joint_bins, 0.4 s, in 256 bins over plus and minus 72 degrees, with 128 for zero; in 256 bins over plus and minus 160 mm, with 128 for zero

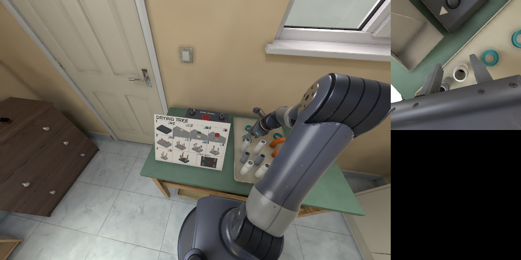R joints 18 37 93 34 50 -101, 521 -51 174, 21 38 -90, 87 -49 0, 52. Torso joints 508. Base. Head 10 51. Camera 17 166 769, 63 11 -77, 17 -99 0

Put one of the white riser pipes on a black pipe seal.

132 133 126 127 134 111 120 128 128 128 128 128 128
